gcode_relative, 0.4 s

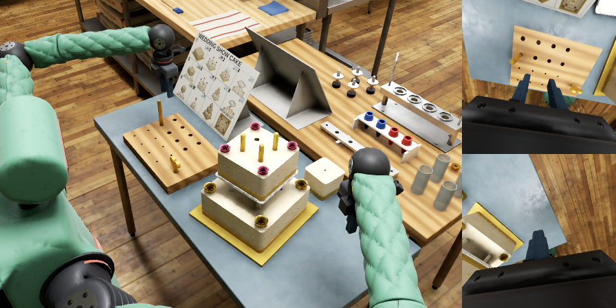R 697 -342 266, 0 0 -100, -26 -97 0, 0. L 643 489 241, 0 0 -100, -1 -100 0, 36. Base. Camera 16 -749 1151, 45 60 -66, 81 -59 1

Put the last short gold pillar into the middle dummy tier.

T1 G91 G1 X0.0 Y0.4 Z0.2
T2 G91 G1 X-0.5 Y63.2 Z-43.5
